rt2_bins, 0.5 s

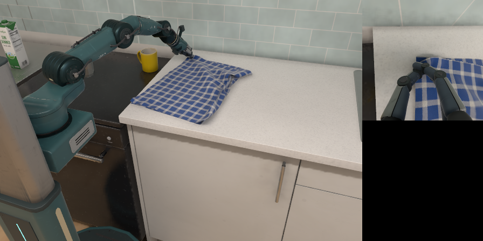R 781 -187 86, 62 -29 -73, -17 -96 24, 0, tips 0 6 120, 10 -11 117, -10 7 126. Camera -503 -665 699, 75 31 -58, 36 -93 -4

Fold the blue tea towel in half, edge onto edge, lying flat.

0 128 128 128 128 128 128 193 128 98 138 128 152 134 128 154 135
